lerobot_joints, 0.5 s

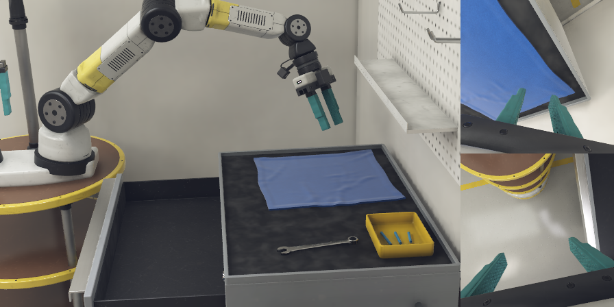R joints -32 17 -1 80 -8 88 32, 511 51 1230, 0 0 -100, 0 100 0, 110. L joints 66 36 -34 66 45 59 -64, 223 873 1061, 32 33 -89, -69 72 2, 43. Camera 2135 569 1726, -93 2 -36, 3 100 -4
{"right_j1.pos": -32.1, "right_j2.pos": 17.2, "right_j3.pos": -0.5, "right_j4.pos": 79.6, "right_j5.pos": -7.6, "right_j6.pos": 88.0, "right_j7.pos": 32.2, "right_grip.pos": 100, "left_j1.pos": 65.6, "left_j2.pos": 35.6, "left_j3.pos": -34.1, "left_j4.pos": 66.3, "left_j5.pos": 45.4, "left_j6.pos": 58.7, "left_j7.pos": -64.0, "left_grip.pos": 39}

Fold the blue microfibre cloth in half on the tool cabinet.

{"right_j1.pos": -32.1, "right_j2.pos": 17.3, "right_j3.pos": -0.5, "right_j4.pos": 79.5, "right_j5.pos": -7.6, "right_j6.pos": 88.0, "right_j7.pos": 32.2, "right_grip.pos": 100, "left_j1.pos": 76.6, "left_j2.pos": 52.5, "left_j3.pos": -31.0, "left_j4.pos": 40.2, "left_j5.pos": 50.7, "left_j6.pos": 62.9, "left_j7.pos": -56.0, "left_grip.pos": 39}
